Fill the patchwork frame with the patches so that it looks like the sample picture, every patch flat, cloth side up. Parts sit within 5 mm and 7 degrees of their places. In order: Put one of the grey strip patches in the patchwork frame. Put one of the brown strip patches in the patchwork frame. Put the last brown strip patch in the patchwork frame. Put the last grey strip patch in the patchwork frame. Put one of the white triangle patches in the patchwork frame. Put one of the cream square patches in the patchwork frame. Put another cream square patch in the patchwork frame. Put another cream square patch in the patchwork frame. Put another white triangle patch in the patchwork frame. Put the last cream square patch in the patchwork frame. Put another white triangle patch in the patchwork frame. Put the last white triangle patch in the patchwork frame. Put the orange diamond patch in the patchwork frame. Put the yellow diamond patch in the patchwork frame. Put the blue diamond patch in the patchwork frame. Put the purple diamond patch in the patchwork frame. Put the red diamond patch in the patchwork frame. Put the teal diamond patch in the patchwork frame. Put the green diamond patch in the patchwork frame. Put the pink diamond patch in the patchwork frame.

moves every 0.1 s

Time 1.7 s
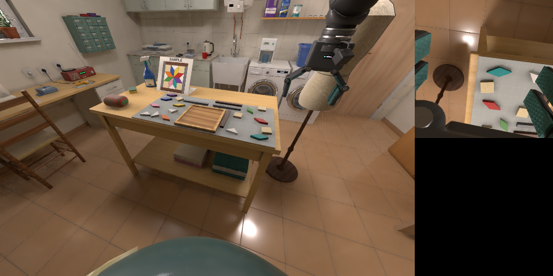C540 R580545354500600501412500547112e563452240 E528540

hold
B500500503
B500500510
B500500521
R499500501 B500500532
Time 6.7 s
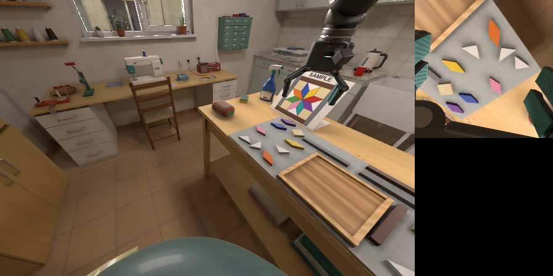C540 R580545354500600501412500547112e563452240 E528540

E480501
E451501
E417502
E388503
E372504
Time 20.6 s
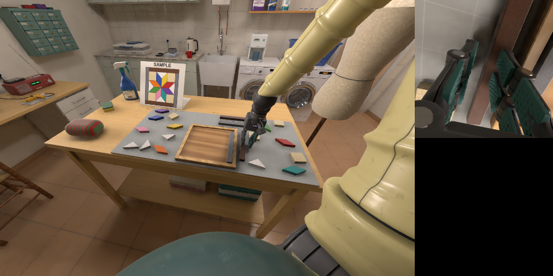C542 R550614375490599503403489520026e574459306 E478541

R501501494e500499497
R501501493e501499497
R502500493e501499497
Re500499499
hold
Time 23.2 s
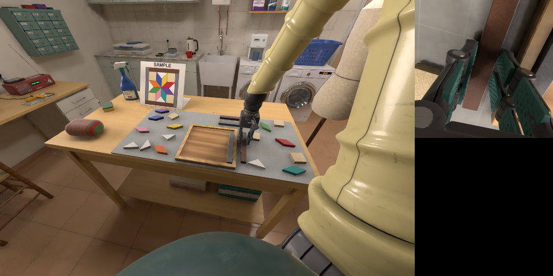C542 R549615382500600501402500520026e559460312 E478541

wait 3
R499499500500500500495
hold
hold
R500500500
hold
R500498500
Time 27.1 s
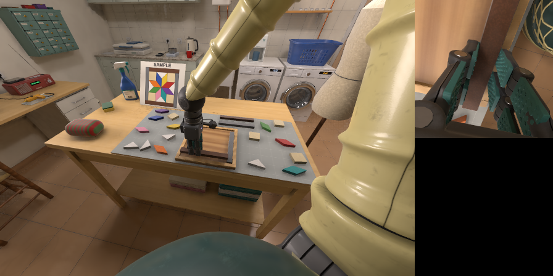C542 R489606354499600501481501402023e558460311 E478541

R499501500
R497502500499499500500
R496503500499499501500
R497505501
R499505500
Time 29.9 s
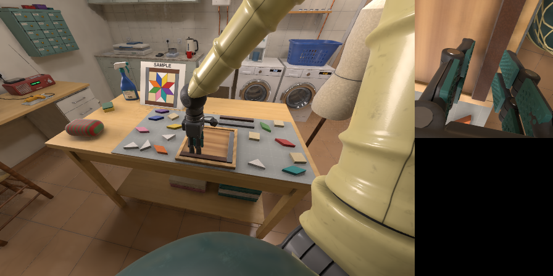C542 R491605359499600501482500402033e561461313 E478541

R522491536
R526497542
R527499543e523514517
R527500542e521514517
R527500543e518513516
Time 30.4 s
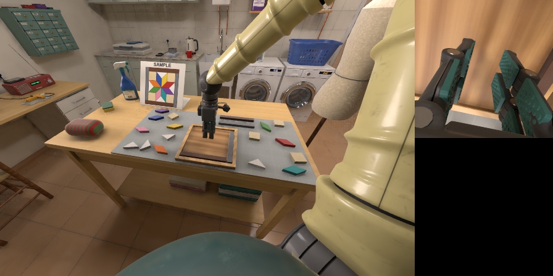C542 R505603381498600500482499402033e574467321 E478541

R526500543e516513516
R526500543e515514516
R527500543501500499500e514515515
R527500542e513515515
R527500543e512516516
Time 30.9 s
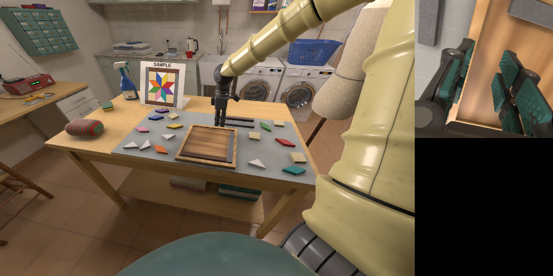C542 R520603405499600500482500402033e584475330 E478541

R526500543e511516516
R526500543e510517517
R526500543e509517517
R526502542e508518517
R523506537e505518517
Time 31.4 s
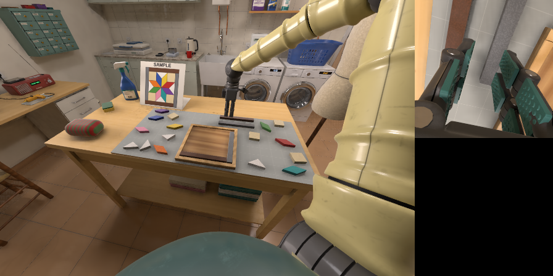C542 R535603428499600500482500402033e590485339 E478541

R519511531e503517516
R513515520501500499500e500513513
R506515511
R502509504
hold
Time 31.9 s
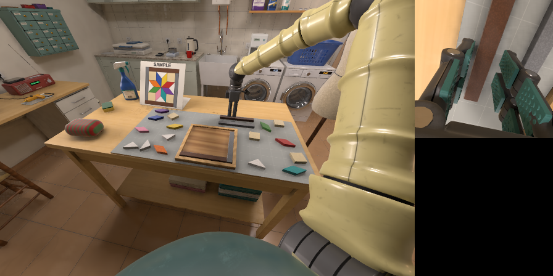C542 R540610436500600500482500402033e591492345 E478541

hold
hold
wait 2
R499499499
hold
R499499500
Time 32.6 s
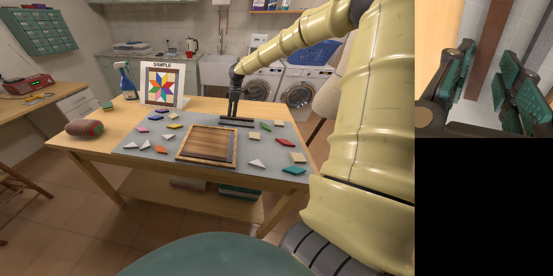C542 R539610436500600501482501402033e590492345 E478541

hold
hold
hold
R500507499
R500514499
R500514500
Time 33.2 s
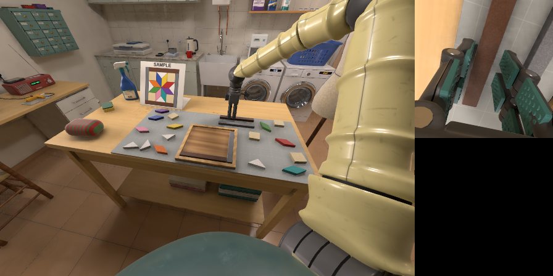C542 R540614436500600500482500402033e590493346 E478541

R500508500
R500503499
hold
hold
R500500500500500500486
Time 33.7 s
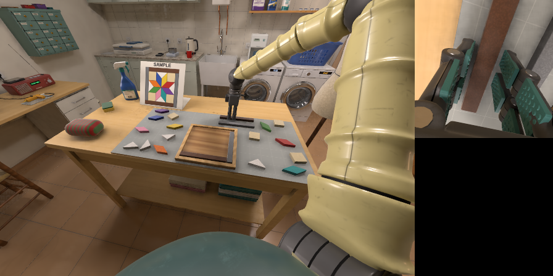C542 R540615436500600501482501402033e590494347 E478541

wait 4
R499499500500500500495
hold
hold
hold
R500491499
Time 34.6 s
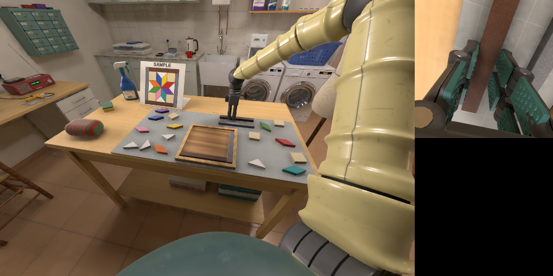C542 R540615436500600500482500402023e590494347 E478541

R499483498
R494475494
R487473489
R476479480
R468487472e488484488
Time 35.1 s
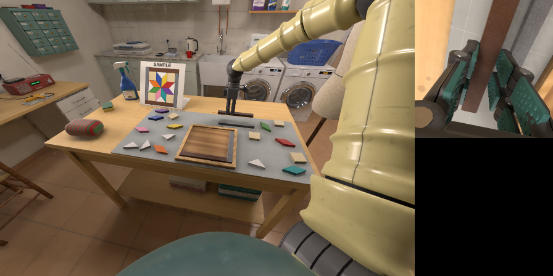C542 R534604431500600501482501402023e588487342 E478541

R464493469e486485490
R463497468e483486491
R463500467e481486492
R463500468e481488492
R466500471
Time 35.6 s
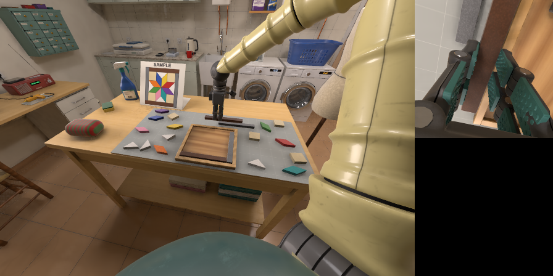C542 R514603414500600501482501402023e578479336 E478541

R471502475
R479506482
R487510488
R494508494
R498503498
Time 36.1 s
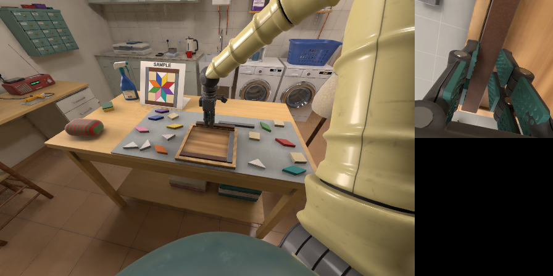C542 R504606405500600501482501402023e571476335 E478541

R499500499
hold
hold
hold
R501501500
R501503500501500500500
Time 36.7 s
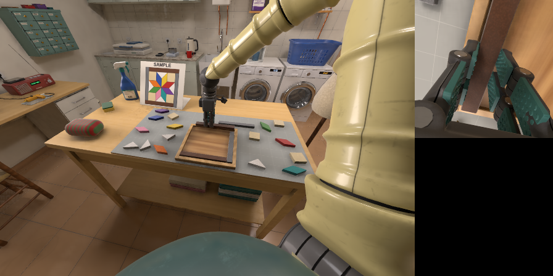C542 R504607405500600501482501402023e571477335 E478541

R501504500
R500505500
R500505499
R500505499
R500505499
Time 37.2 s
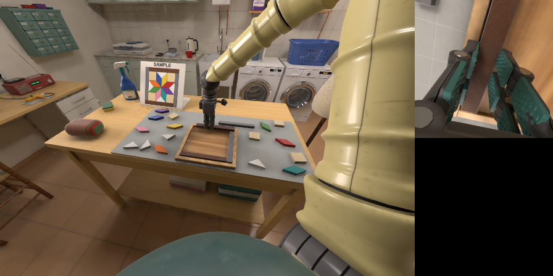C542 R504609405500600501482501402023e570477336 E478541

R499505499
R500504500
R501504500
R501504500
R500503500
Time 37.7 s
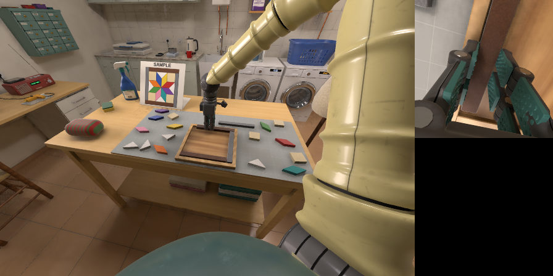C542 R505612405500600501482501402023e569478337 E478541

R500501500
R500500500
hold
hold
R499500500500500500514
R500500500500500500506
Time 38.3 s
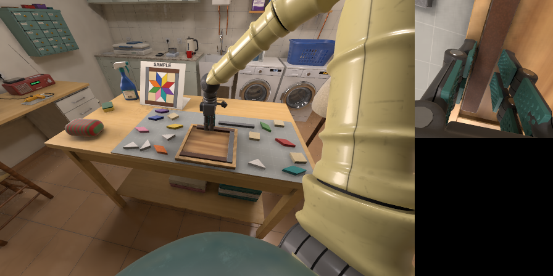C542 R505612405500600501482501402036e569478338 E478541

hold
hold
hold
hold
R502489501
R507480503500500500504
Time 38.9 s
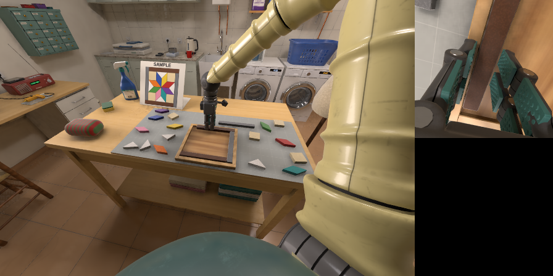C542 R506609406500600501482501402029e570478337 E478541

R520481509
R533488516e530504497
R543495521
R547499522
R543502520
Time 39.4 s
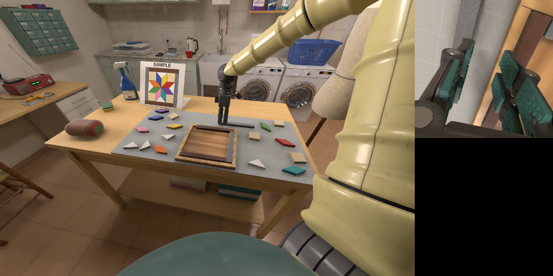C542 R526605415499600501482501402033e585480335 E478541

R538505518
R527511513
R516514508
R507509503500500499500
R501502500
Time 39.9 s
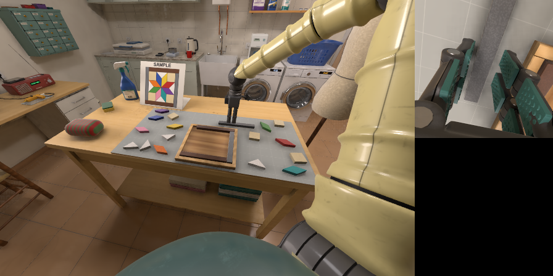C542 R537610420500600501482501402033e592485337 E478541

hold
hold
R499507499
R499513499
R499513499
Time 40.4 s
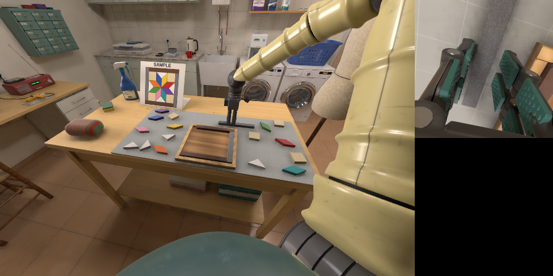C542 R537614420500600501482501402033e591485339 E478541

R499508500
hold
hold
R500500500500500500486
hold
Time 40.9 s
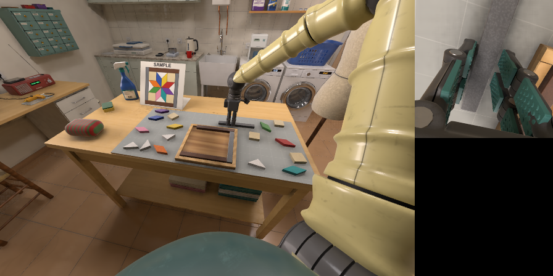C542 R537615420500600501482501402023e590486340 E478541

hold
hold
hold
R499499499500500500495
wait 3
R500490500e504499496
R499481500500501500500e504495492
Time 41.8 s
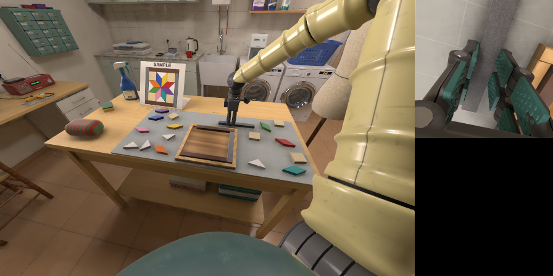C542 R537614420500600501482501402023e591486339 E478541

R495477497500507500500e496489490
R490478495500514499500e487485489
R483482492500518499500
R477486490500519500500
R474491488500519500500
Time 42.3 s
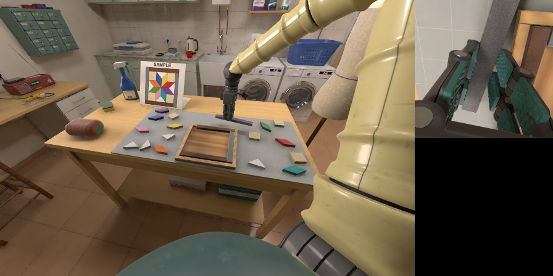C542 R530603417500600501458501409023e583478333 E478541

R472495487500518500500
R471497487500518500500
R471499486500519500500
R471500486500519501500
R470500487500518501500
